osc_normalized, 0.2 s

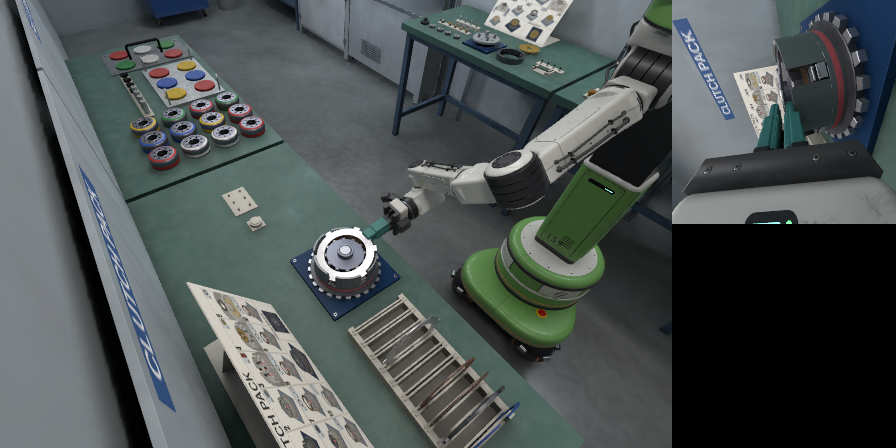R 846 -243 966, 98 -1 -18, -18 0 -98, 9. Base. Camera 1280 207 1721, -38 -54 -75, -82 58 1

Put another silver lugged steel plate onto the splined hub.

[-0.042, 0.003, 0.010, 0.000, 0.000, 0.000, 0.80, 0.000, 0.000, 0.000]
